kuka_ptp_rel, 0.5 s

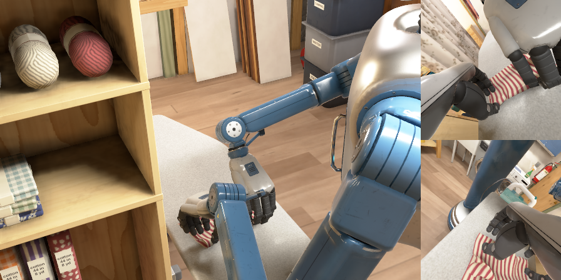R joints 27 50 -56 104 85 -87 -100, 452 -260 922, 2 -3 -100, -79 62 -3, 35, tips 22 39 177, 30 94 178, 6 95 177, -18 96 173, -39 99 155. L joints 18 15 -57 105 7 -63 25, 564 -120 922, 6 -4 -100, -79 60 -7, 33, tips 21 -39 177, 30 -94 178, 6 -93 178, -17 -94 173, -39 -97 155. Torso joints 642. Camera 84 985 2028, 32 -78 -54, -93 -36 -5

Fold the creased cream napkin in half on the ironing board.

R: PTP_REL {A1 0.01, A2 -0.13, A3 -0.05, A4 -0.18, A5 -0.06, A6 0.02, A7 -0.07}
R: GRIP(34.6)
L: PTP_REL {A1 0.01, A2 -0.02, A3 0.01, A4 -0.29, A5 0.03, A6 0.26, A7 -0.04}
